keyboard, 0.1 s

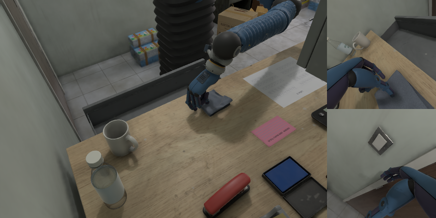R -611 261 1111, 0 100 0, -87 0 -49, 116, tips 15 -27 139, 23 111 142, 6 111 142, -11 112 137. L 87 603 616, 9 99 5, 87 -10 48, 21, tips 17 -15 145, 15 -68 142, 6 -33 77, -9 -31 70. Camera 777, -6 71 71, 100 9 0

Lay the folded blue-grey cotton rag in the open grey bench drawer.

L> w1
